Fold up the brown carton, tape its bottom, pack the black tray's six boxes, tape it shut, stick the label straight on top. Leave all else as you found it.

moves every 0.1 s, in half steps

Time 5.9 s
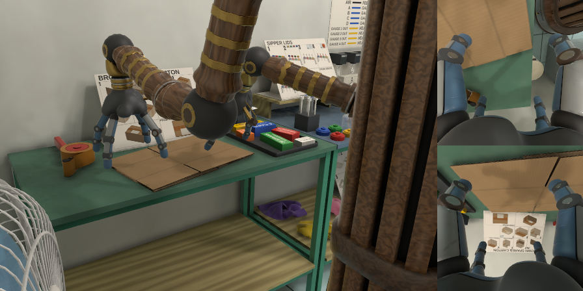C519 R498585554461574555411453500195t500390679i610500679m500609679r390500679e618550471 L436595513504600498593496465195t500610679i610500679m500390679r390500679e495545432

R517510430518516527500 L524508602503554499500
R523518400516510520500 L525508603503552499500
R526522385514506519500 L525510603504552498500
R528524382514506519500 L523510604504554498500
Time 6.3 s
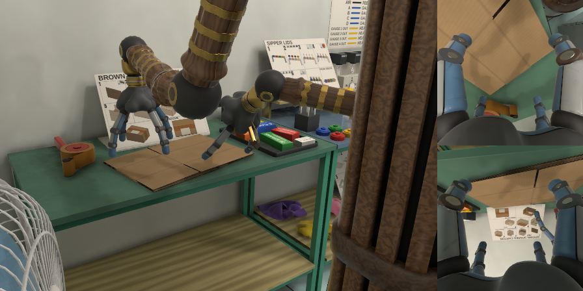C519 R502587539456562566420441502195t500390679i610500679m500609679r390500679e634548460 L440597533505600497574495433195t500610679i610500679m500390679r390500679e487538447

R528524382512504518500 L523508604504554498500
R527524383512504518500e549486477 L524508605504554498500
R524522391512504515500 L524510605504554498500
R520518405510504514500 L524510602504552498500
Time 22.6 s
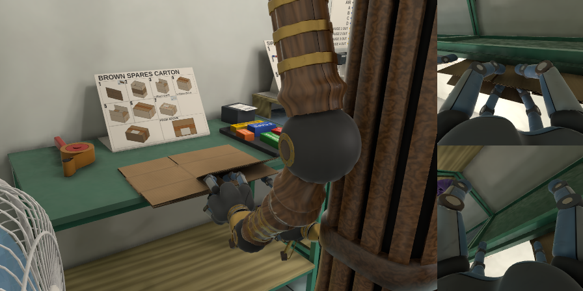C519 R544656536449511586479402500195t500390679i610500679m501610678r390500679e614550477 L501623509475503597432571480036t500528679i528500679m500473679r472500679e534542374

Lt500488500i488500500m500512500r512500500
Lt500488500r512500500
Lt500496498i493500497m500507497r507500497
Lt500489494i482500490m500518490r517500490
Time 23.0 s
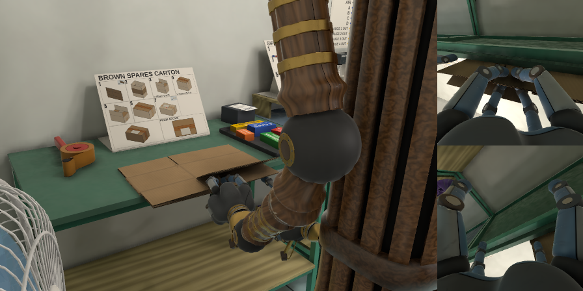C519 R544656536449511586479402500195t500390679i610500679m501610678r390500679e614550477 L501623509475503597432571480013t500516679i517500679m500483679r483500679e534542374

Lt500497499i495500498m500505498r504500498
Lt500491497i489500495m500512495r512500495
Lt500488493i482499489m501518489r519501489
Lt500489494i483499490m501517490r517501490
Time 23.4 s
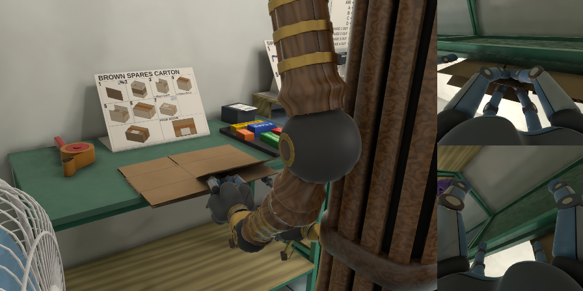C519 R544656536449511586479402500195t500390679i610500679m501610678r390500679e614550477 L501622509475503597432571480005t500513677i512501677m499488677r488499677e534542374

Lt500492496i488498493m501513493r513501493
Lt500494497i491498495m502510494r510501495
Lt500495497i492498495m502508495r508501495
Lt500496498i494498497m502507496r507501497
Lt500497498i495498497m502505497r505501497
Lt500498499i496498498m502504498r504501498
R498498503 Li497498498
R495494508 Lt500498499i497497498
R497484515503500499500 Lm502504498r504502498
R502470518506500494500 Lt500499499r503502498
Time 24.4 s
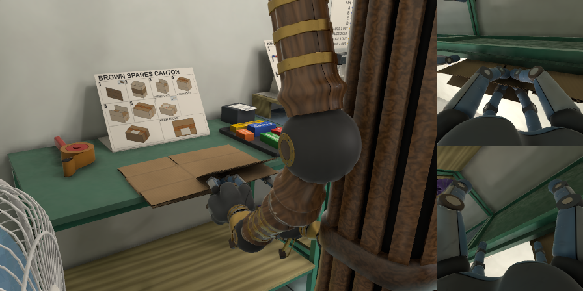C519 R543654539450510586479402499195t500390679i610500679m501610678r390500679e616550477 L501622509475503597432571480007t500513678i513501677m499487677r487499677e534541374

R511458517509498487500
R519446515513498480500 Li497497499
R522434514519496474500 Lt500498499i496497498r504502498
R522424514522494469500m499502500 Lt500497498i495497497m502506496r506502497
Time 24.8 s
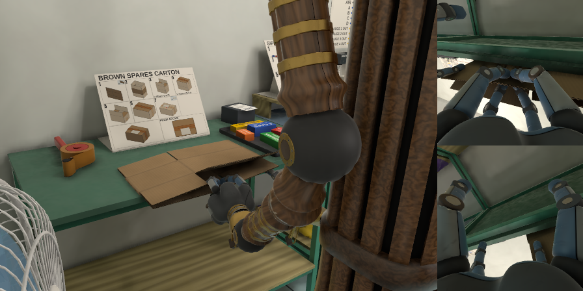C519 R546643542450510586464407490195t500390679i610500679m501607679r390500679e637548474 L501622509475503597432571480007t500514677i513501677m499487677r487499677e534542375

R518416512525492466500 Lt500496498
R512412510527492465500m499504499 Li494497497m503508496r508502496
R505412508529494464500m499506498e560476470 Lt500495498i492497496m503509495r510502495
R495412504530494462500e548478467 Lt500494497i491497495m503511494r511502494
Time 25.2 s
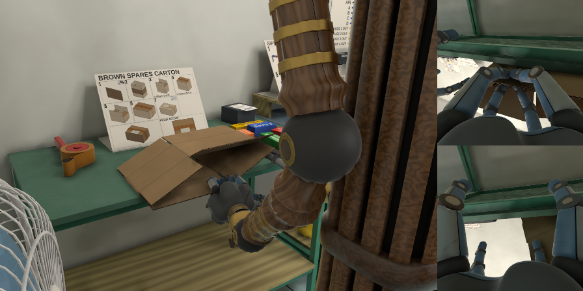C519 R549624545448509585440425471195t500390679i610500679m500606681r390500679e655542468 L501622509475503597432571480006t500513677i512501677m499487677r487499677e534541375

R486412500531492463500m500508497e539480470 Lm503510494r510502494
R479414496530492465500 Lt500495497i493497495m503509495r509502495
R472416491530494465500m501508496 Lt500496498i494496496m503507496r507502496
R465420487533492464500m501508496 Li494496497
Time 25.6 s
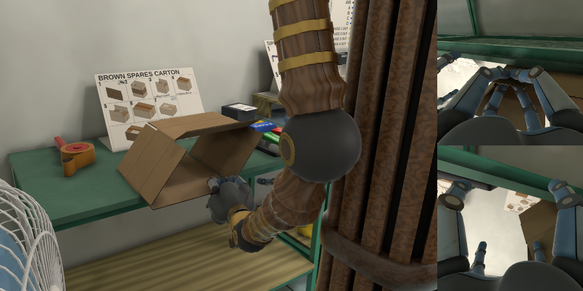C519 R545604545446506584424454454195t500390679i610500679m499608680r390500679e662538461 L501622509475503597432571480006t500513677i512501677m499488677r487499677e534541375

R457424482533492464500 Lt500497498
R452430478532494466500m501508497 Li494496497
R447434475532494466500e485500471 Lm503506497
R442440472533492464500m501506498e480502472 Lr506502497
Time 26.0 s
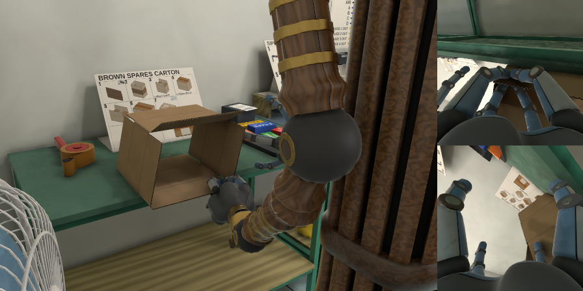C519 R535588540443501582418489443195t500390679i610500679m500611678r390500679e661537454 L502622509475503597432571480006t500513677i512501677m499488677r487499677e534541375

R437448468535492465500m501505498e475506479 Lt500496498m503507496r507502496
R434456466535492465500e471510486
R431464462535492465500m501504498e469510489
R429472458535492465500e464512493 L500498500
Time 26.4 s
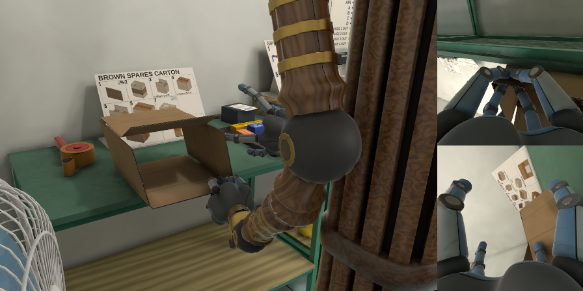C519 R520578533438497579424527441195t500390679i610500679m500611678r390500679e654539449 L502623509475503597432571480006t500513677i512501677m499488677r487499677e534541374

R431480460532492469500m501503499e464512496
R440488463530492472500e467512500
R468494479
R504502501498498503500m500503499
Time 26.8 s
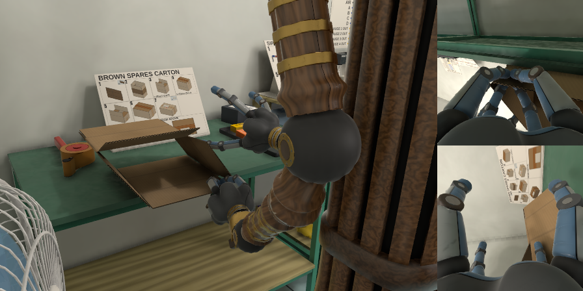C519 R508575525434494575434553447195t500390679i610500679m501611678r390500679e647541448 L501622509475503597432571480006t500513677i512501677m499488677r487499677e534541374

R541510522480502520500
R570518539466504533500m499502499
R584528547459506540500
R585538546458508542500m499501500
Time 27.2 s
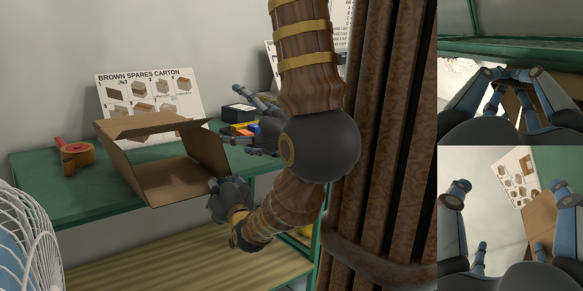C519 R521579533437497578424524440195t500390679i610500679m500612678r390500679e656539451 L501622509475503597432571480006t500513677i512501677m499488677r487499677e534541374

R581552541460510543500m499500500e534490517 Li494495497m504506497
R576562538460510543500m500498501e525494521 Lt500498499i497496498m504503498r504502498
R567572532463508542500m500497501e517498528
R560580525463508542500 Lm504504498
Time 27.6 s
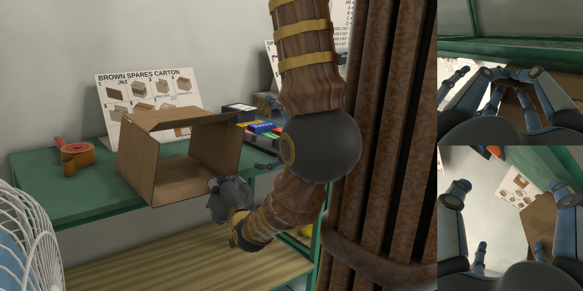C519 R538593541442501582420479444195t500390679i610500679m500611678r390500679e662537457 L502622509475503597432571480007t500513677i513500677m499487677r487499677e534541374

R551586521463510542500
R542592516463510542500
R535568513464510536500
R531530515465512527500
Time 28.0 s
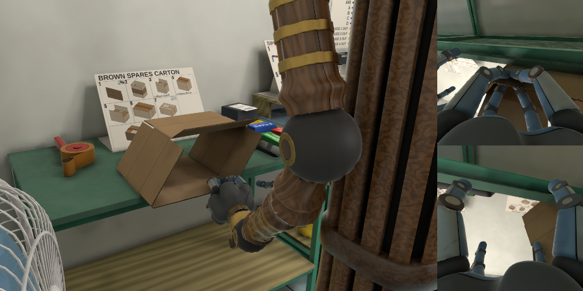C519 R548611546447506584431440460195t500390679i610500679m500610679r390500679e661539464 L502622509475504597432571480007t500513677i513500677m500487677r487499677e534541374

R530484520467514514500
R530440524467514503500
R529422521471512497500e528464406
R524428518475508498500
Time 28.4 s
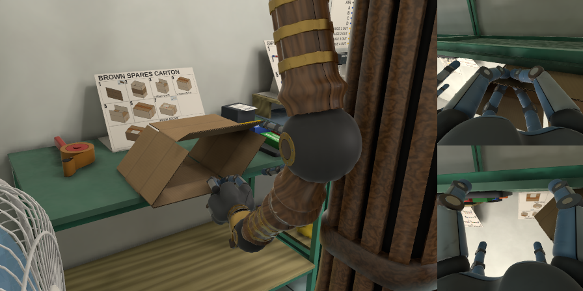C519 R555602551455525586432429484195t500390679i610500679m500610679r390500679e668533451 L502622509475503597432571480007t500513677i513500677m500487677r487499677e534541374

R518438519479508499500
R517444518484508499500
R515450517487506498500
R513458513487506498500
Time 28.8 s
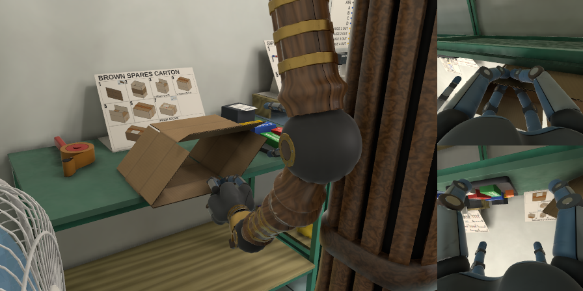C519 R559591554459536584431428497195t500390679i610500679m500610679r390500679e669529441 L501622509475503597432571480007t500513677i513500677m500487677r487499677e534541374

R507476507491504499500
hold
hold
hold
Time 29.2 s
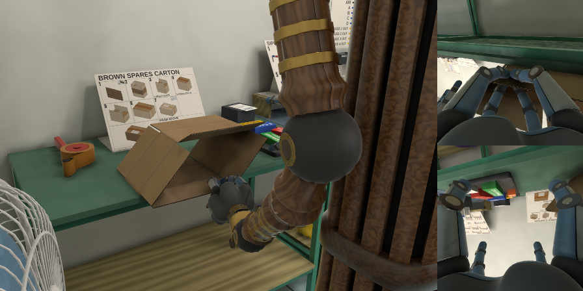C519 R560587555461541583430429502195t500390679i610500679m500610679r390500679e671528442 L502622509475503597432571480007t500513677i513500677m500487677r487499677e534541374

hold
R500494500 L500494500e494496498
R500486500e498486499 L500486500e494486498
R500476500e498474499 L498474499e497474501
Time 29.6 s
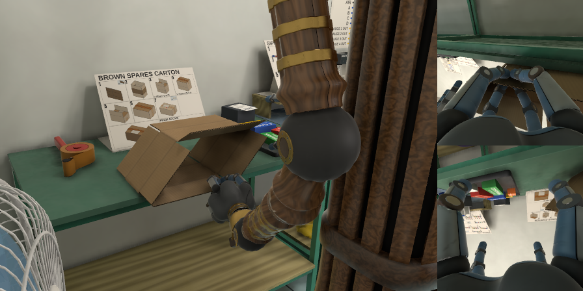C519 R560585556461541583430428502195t500390679i610500679m500610679r390500679e670527442 L502621509475503597432571480007t500513677i513500677m500487677r487499677e533540374

R498464499e500464500 L498464499e499464502
R498456499e502458501 L500456500e501458498
R500448500e504458501 L500448500i495496498m504506497e504456493
R500450500e503458499 L500450500t500497498i494496497m504507496r506503497e503458492
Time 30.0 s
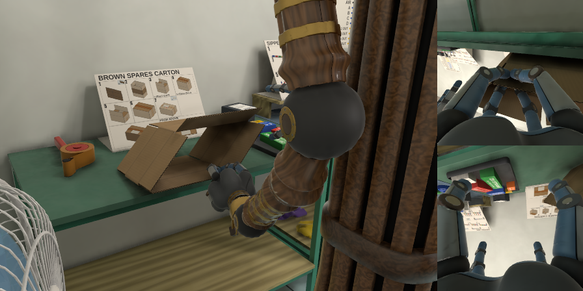C519 R560577555461541583430428502195t500390679i610500679m500610679r390500679e671518442 L501613509475503597432571480007t500513677i513500677m499487678r487499677e534531373

R501458498e500460500 L501458498m504508496e499460497
R501460498e500460500 L499460497t500496498r507502496e500460500
R500460500e500460500 L498460499e500460500
R498462499e497462501 L500462500i494497497m505508495e501462503
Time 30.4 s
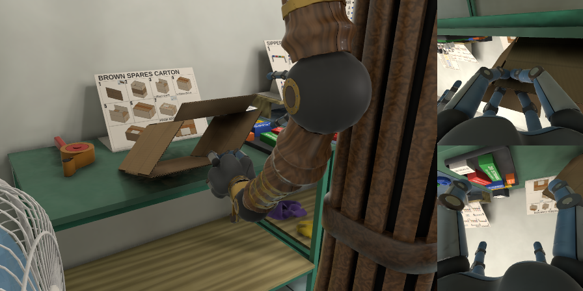C519 R560566555461541583430429502195t500390679i610500679m500610679r390500679e671509442 L501602509475504597432571480007t500513677i512500677m498486678r487499677e534522373

R498460499e500462500 L500460500e502462501
R500462500e500462500 L500460500t500497498i495497497e499462502
R500462500e500460500 L500460500m506509495e499460502
R500458500e500460500 L498460499e499460502
